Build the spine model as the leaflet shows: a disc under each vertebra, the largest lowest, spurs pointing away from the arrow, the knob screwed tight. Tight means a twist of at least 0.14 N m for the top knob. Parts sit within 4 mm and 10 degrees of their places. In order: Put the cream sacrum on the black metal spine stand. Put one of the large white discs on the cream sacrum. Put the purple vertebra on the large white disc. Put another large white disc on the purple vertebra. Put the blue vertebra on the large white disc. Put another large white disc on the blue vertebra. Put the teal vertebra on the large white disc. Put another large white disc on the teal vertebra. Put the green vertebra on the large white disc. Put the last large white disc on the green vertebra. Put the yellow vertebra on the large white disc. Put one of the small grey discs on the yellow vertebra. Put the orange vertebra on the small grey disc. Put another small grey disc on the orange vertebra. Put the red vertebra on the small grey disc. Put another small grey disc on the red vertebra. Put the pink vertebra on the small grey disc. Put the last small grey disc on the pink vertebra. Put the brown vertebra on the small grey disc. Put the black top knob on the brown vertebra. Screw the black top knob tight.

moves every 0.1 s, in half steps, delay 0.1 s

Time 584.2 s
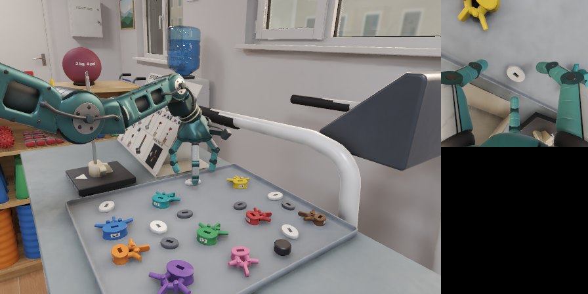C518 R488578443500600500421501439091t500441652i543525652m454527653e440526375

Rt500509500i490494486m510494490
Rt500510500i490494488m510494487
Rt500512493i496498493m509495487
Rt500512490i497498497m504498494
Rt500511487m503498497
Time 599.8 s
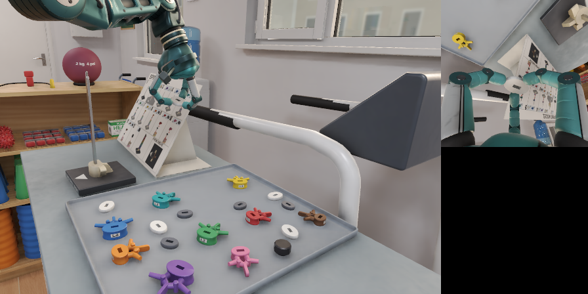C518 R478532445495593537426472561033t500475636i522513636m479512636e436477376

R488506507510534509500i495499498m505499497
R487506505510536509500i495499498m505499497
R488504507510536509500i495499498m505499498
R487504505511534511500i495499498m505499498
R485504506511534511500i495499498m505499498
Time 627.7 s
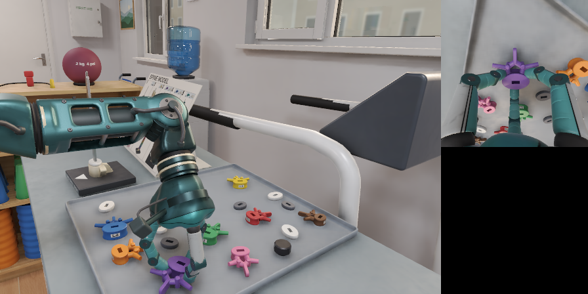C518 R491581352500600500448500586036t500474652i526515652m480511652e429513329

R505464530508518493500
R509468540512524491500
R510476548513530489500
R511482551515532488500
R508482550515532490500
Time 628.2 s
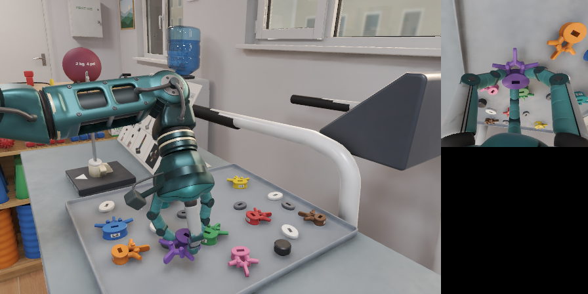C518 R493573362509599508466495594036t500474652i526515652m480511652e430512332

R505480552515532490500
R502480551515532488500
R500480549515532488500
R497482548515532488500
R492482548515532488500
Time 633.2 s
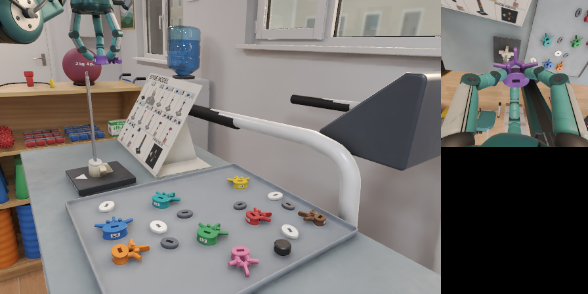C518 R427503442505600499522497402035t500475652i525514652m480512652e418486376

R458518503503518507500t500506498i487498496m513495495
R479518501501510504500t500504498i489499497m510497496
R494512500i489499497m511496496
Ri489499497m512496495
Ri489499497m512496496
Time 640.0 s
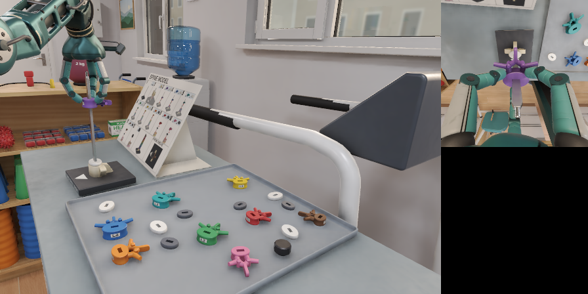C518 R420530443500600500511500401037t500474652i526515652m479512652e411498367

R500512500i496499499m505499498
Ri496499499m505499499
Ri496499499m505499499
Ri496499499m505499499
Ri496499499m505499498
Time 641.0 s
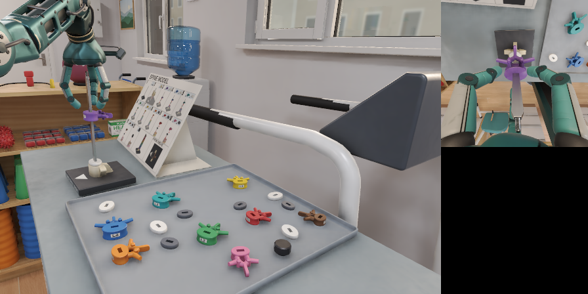C518 R420532443500600500511500401061t500458657i534520655m469518656e411499366

Rt500469496i529517498m469518496
Rt500485496i519511496m477513495
Rt500493498
Rt500496499
Rt500497499
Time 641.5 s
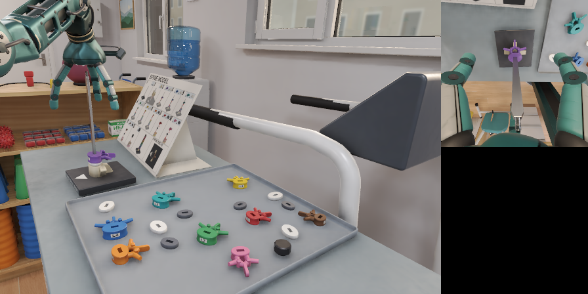C518 R420532443500600500511500401148t500417653i572542653m428541653e411499366

Rt500498500
R506498498t500511500i495497500m504497500
R512496493t500513500i490494500m509495500
R527492487m510494500
R546486480t500507499i491495499m509495499
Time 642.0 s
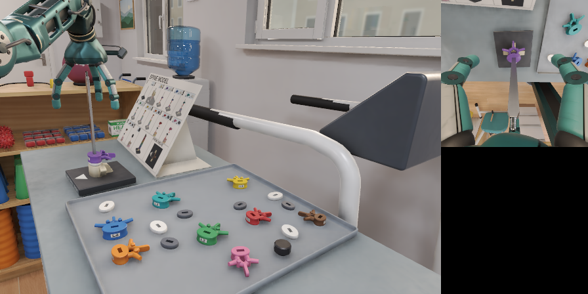C518 R421531443501600500511500401134t500426653i566538653m434538653e412499365

R564488471t500505500i491495500m509495500
R576496465t500505500i491495500m509495500
R580510457t500505500i490494500m510494500
R573526451t500507500i490494500m510494500
R562540444t500507500i490494500m510494500
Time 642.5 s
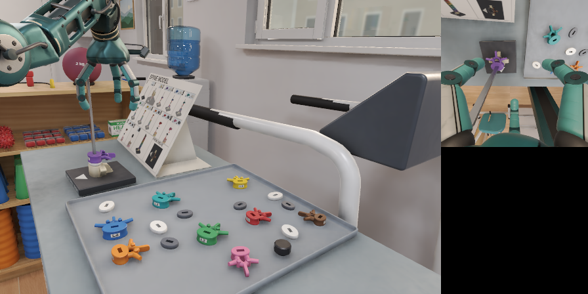C518 R439531434500600500511500401107t500435653i552530653m448530653e420501361

R552548440500498500500t500508500i490494500m510494500
R545554438t500508500i490494499m510494499
R544556436t500508500i490494494m510494494
R545558438t500508500i490494489m510494489
R543558439500498500500t500509500i489494485m511494485
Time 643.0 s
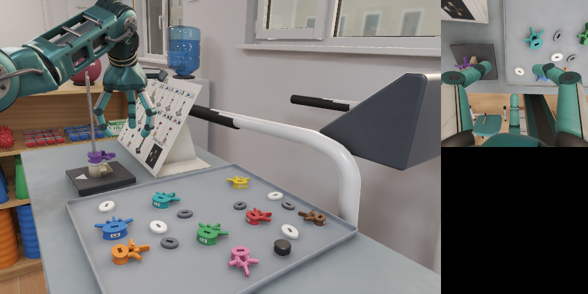C518 R453544418500600500512500401075t500447653i537521649m464521649e423508348

R543558439t500512495i491495489m509495489
R543556439t500512491i496498494m504498494
R543556439500498500500t500512487i498499498m502499498
R543556439t500511488
R544558441t500506498i496498499m504498499
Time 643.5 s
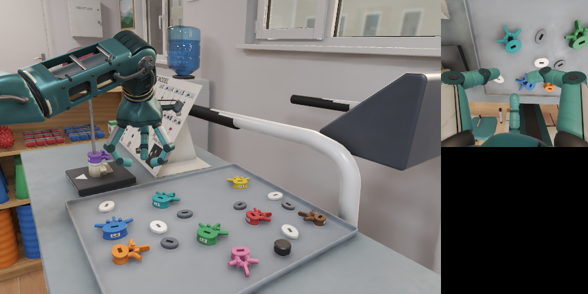C518 R464560401500600501514501401048t500465642i527515636m473515636e424513336

R542560441t500497503i499500500m501500500
R538562447499498498500t500499499
R530558456t500502495
R522548468t500501498i499500500m501500500
R516534479t500501499i496498498m504498498
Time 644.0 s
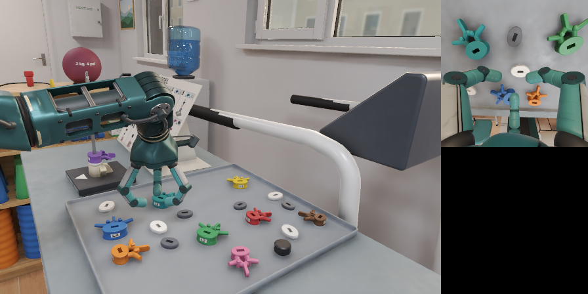C518 R474575388500600500515500401044t500468638i526515636m475515636e425515329

R508518488t500499500i499500500m501500500
R502506495t500502497i498499499m502499499
Rt500502498i502501501m497501501
Rt500502499i502501501
hold
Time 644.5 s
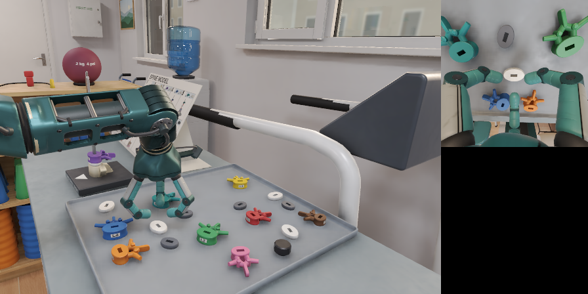C518 R475579386500600500515500401041t500469636i524514636m476514636e425515328

hold
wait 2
R500504500
R498508501
R499512503500498500500
R499518503
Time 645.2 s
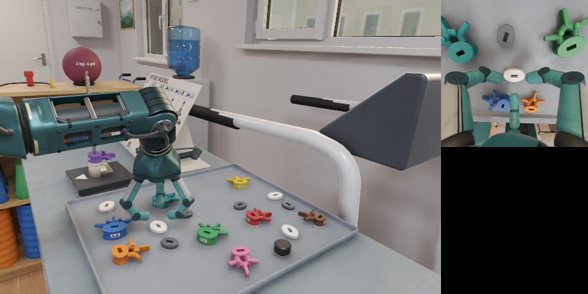C518 R475580386500600500515500401043t500470636i525515636m474515636e425515328

R500522500
R500522500
R500522500
R500522500
R500516500
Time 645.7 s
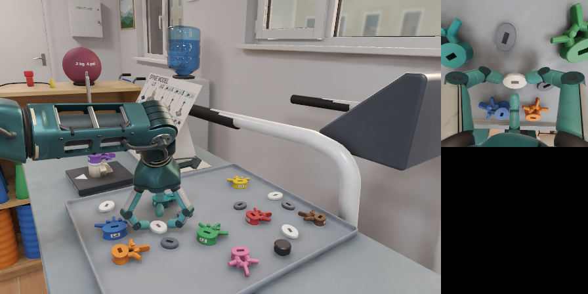C518 R475585386500600500515500401043t500470636i525515636m474515636e426514329

R500510500
hold
hold
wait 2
R500502500
hold
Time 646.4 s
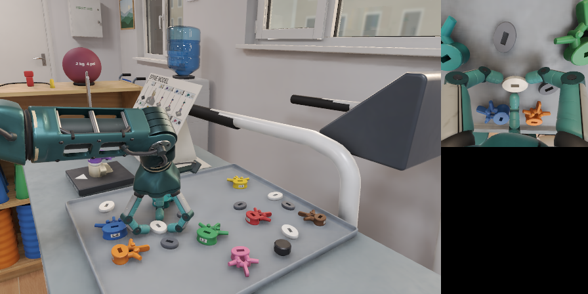C518 R475587386500600500515500401043t500470636i525515636m474515636e426514329

R500502500
R500502500
R500504500
hold
R500504500
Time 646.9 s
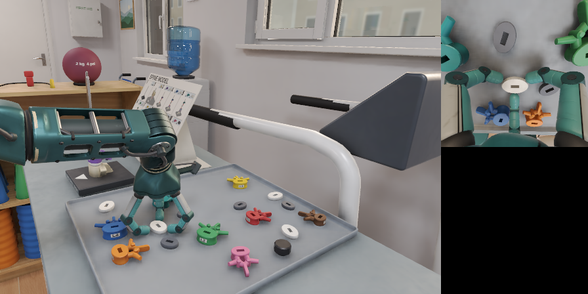C518 R475588386500600500515500401043t500470636i525515636m474515636e427514329

hold
Ri501501501m500500501
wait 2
Rt500505501i496498501m504498501
Rt500505500
R500502500t500505500i496498500
Rt500503500i496497500m504498500
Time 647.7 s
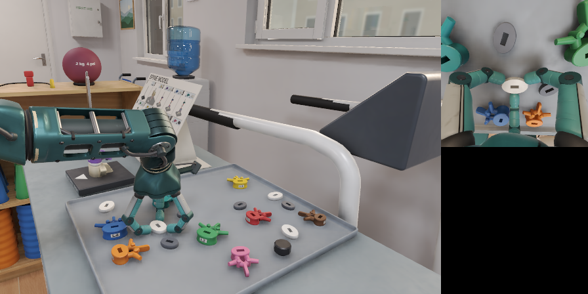C518 R475588386501600500515500401036t500474636i523513637m477513636e427514329

Rt500499499i498499499m502499499
Rt500500499i497498498m503498498
hold
hold
Ri498499499m502499499
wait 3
R500492500
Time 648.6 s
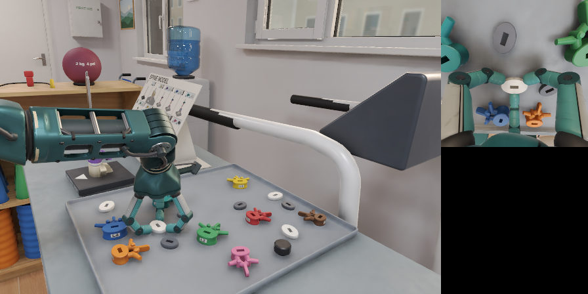C518 R475588386500600500515500401034t500474636i521512636m478513636e427514329

R498480501
R496458506m502498499
R489440511i499499499m501499499
R480428520m501498499
R470422528i499499499
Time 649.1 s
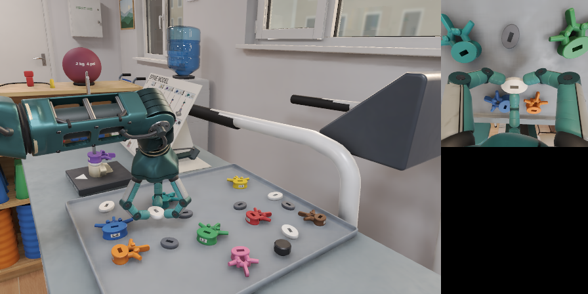C518 R474580387501600501515500401034t500474636i522512636m478513636e425515328

R468420534i498498499m502498499
R465420537m502498499
R466420539m502498499
R463422538i498498499m502498499
R462426540i498498499m502498499
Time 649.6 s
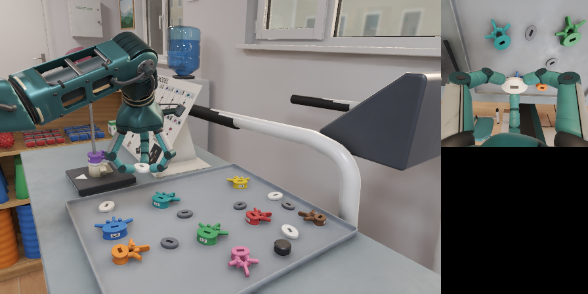C518 R464557397501600500515500401034t500474636i522512636m478513636e423515332

R461426543i499499500m501498500
R459426545i499499500m501498500
R458428546m501498499
R456430547i499498499m502498499
R455432549i499498499m502498499
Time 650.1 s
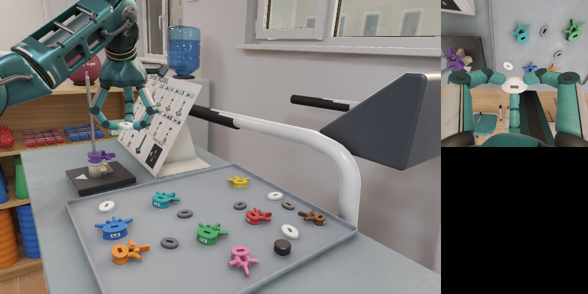C518 R453538408501600500515500401035t500474636i522513636m478513636e423511341

R453434550501498502500i499498499m501498499
R455434549i499498499m501498499
R455434549i499498499m501498499
R455436549i499498499m501498499
R453442550i499498499m501498499
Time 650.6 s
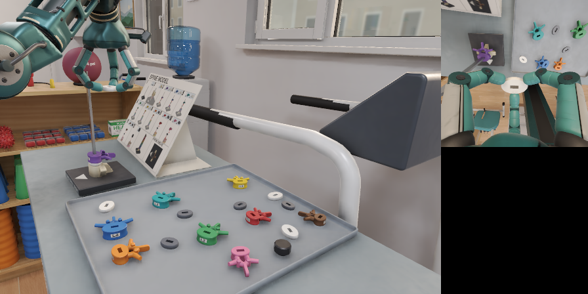C518 R443522420500600501516501401034t500474636i522513636m478513636e423504355

R448446554i499498499m501498499
R444460560i499498499m501498499
R442476563i499498499m501498499
R445496559i499498499m501498499
R453508550i499498499m501498499
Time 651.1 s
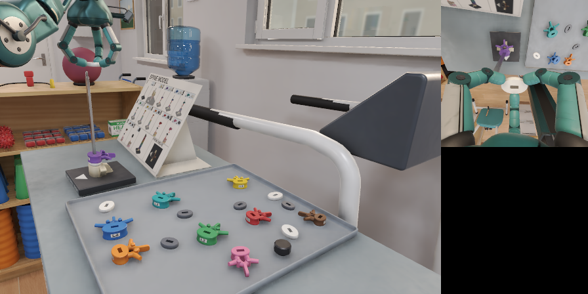C518 R427510437500600500516500401034t500474636i522512636m478513636e418495369

R468514534i499498499m501498499
R481512518i499498499m501498499
R492508507i499498499m501498499
R498504501i499498499m501498499
Ri499498500m501498500
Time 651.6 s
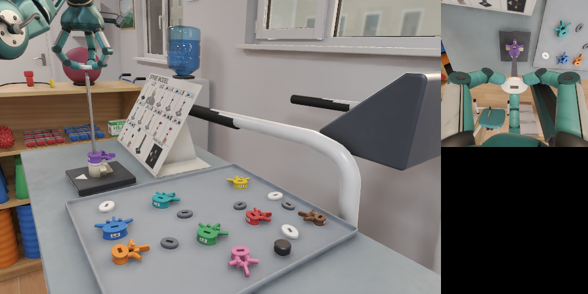C518 R421512443500600500516500401034t500474636i522512636m478513636e414492372

Ri500498500m501498500
Ri500498499m501498499
Ri499498499m501498499
R500500500i499498499m501498499
Ri499498499m501498499
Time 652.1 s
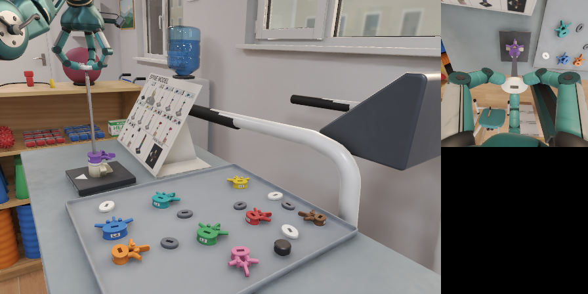C518 R421513443500600501516501401034t500474636i522513636m478513636e414492372

Ri499498500m501498499
Ri499498500m501498499
Ri499498499m501498499
R500500500i499498499m501498499
R498502501i499498499m501498499
R498504501i500498499m501498499
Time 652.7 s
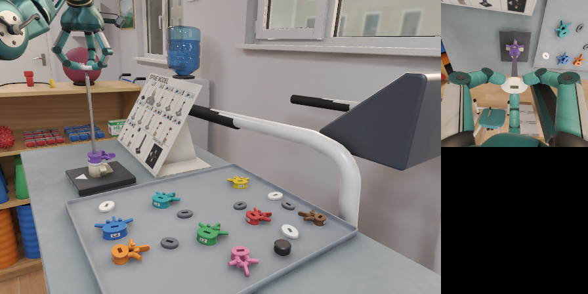C518 R421513443500600501516501401034t500474636i522512636m478513636e414492372

R500504500i500498499m501498499
R499504498i499498499m501498499
R499504498i499498500m501498500
R500504500i499498500m501498500
R500504500i499498499m501498499
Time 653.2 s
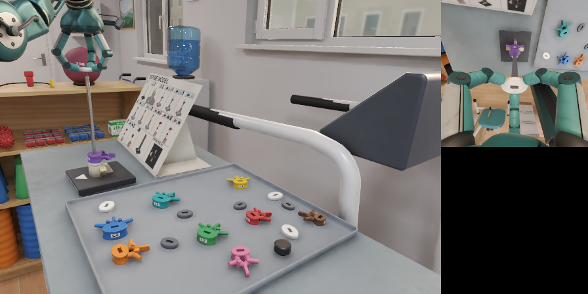C518 R420514443500600501516501401035t500474636i522513636m478513636e413493372

Ri499498499m501498499
R500502500i499498499m501498499
R500504500i500498499m501498499
R500506500i500498499m501498499
R500506500i500498499m501498499
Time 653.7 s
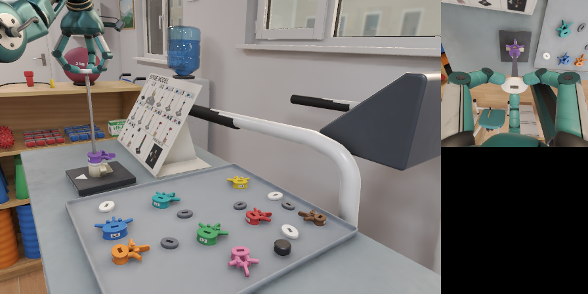C518 R420515443500600500516500401034t500474636i522513636m478513636e413493371

R500506500i499498500m501498499
R500506500i499498500m501498499
R500504500i499498500m501498499
R502504499i499498499m501498499
R502506499i499498499m501498499
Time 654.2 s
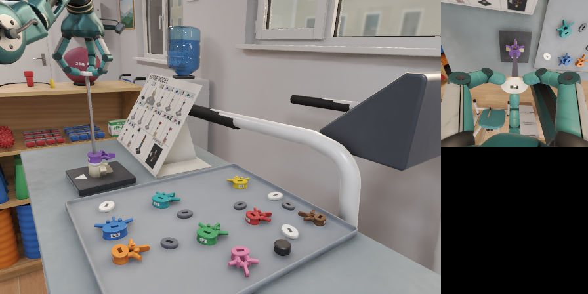C518 R420516443500600501516501401034t500474636i522513636m478513636e413494371

Ri499498499m501498499
Ri499498499m501498499
Rt500501499i499498499m501498499
Ri499498499m501498499
Ri499498499m501498499
Ri499498500m501498500
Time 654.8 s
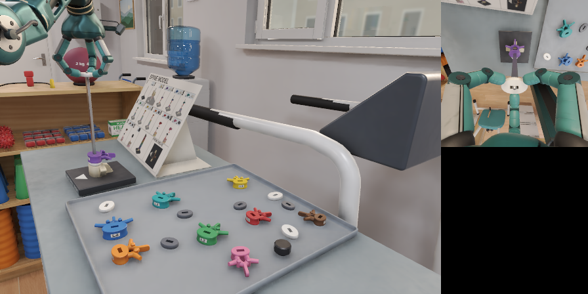C518 R421517443500600501516501401034t500474636i522512636m478513635e413494370

Ri499498500m501498500
Ri499498500m501498500
Ri499498499m502497499
R499504498i499498499m502497499
R497506499i499498499m501498499
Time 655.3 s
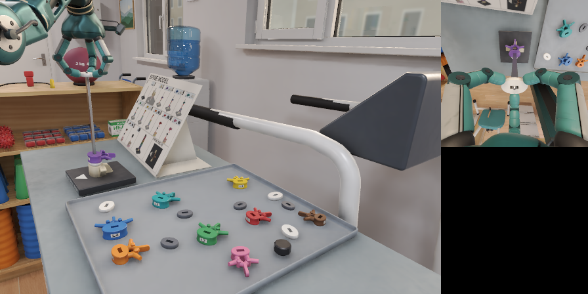C518 R421517443500600501516501401034t500474635i522512636m478513636e413494370

R498508501i499498500m501498500
R500508500t500501500i500498500m501498500
R500508500i500498499m501498499
R500508500i499498499m501498499
R500506500i499498499m501498499
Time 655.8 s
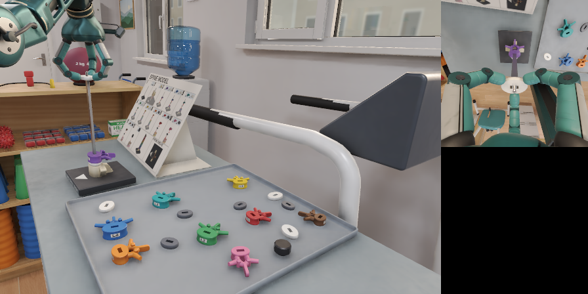C518 R420519443500600500516501401034t500474636i522513636m478513636e413495370

R500508500i499498499m501498499
R500508500i499498499m501498499
R500508500i499498499m501498499
Ri499498499m501498499
Ri499498500m501498500
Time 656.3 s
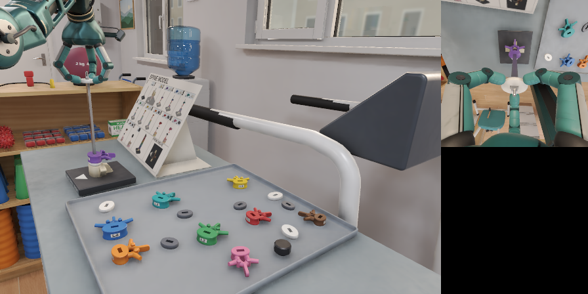C518 R420521443500600500516500401034t500474636i522513636m478513636e413496369

Ri499498500m501498500
Ri499498499m501498499
Ri499498499m501498499
R500502500i499498499m501498499
R500506500i499498499m501498499
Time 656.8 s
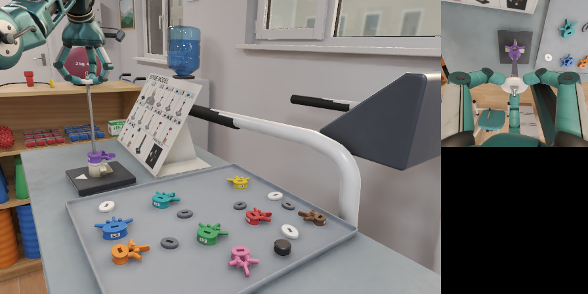C518 R420521443500600501516501401034t500474636i522512636m478513636e413496369

R500514500i499498499m501498499
R500520500i499498499m501498499
R498524501i499498500m501498499
R498524501i499498500m501498499
R498524501i499498499m501498499
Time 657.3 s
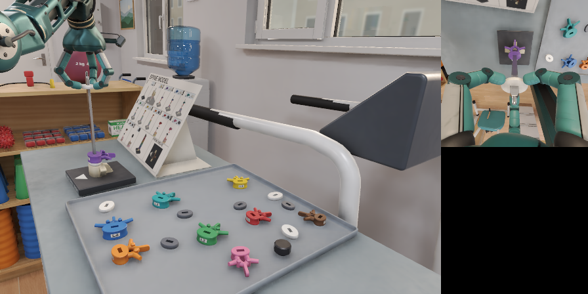C518 R420525443500600500516500401034t500474636i522513636m478513636e413497368

R500524500i499498499m501498499
R500524500i499498499m501498499
R500524500i499498499m501498499
R500518500i499498499m501498499
R500510500i499498499m501498499
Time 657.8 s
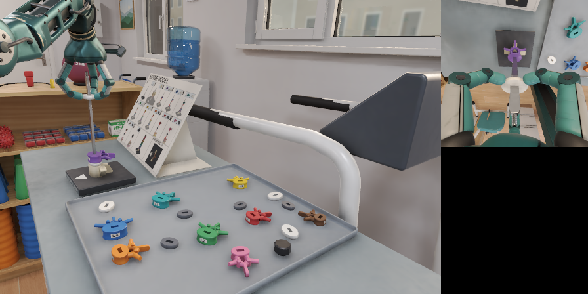C518 R420531443500600500516500401034t500474636i522513636m478513636e412499365

Ri499498499m501498499
Ri499498499m501498499
Ri499498499m501498499
Ri499498499m501498499
Ri499498500m501498500
Rt500494506i505501506m495502506
Rt500480514i521511516m479511516
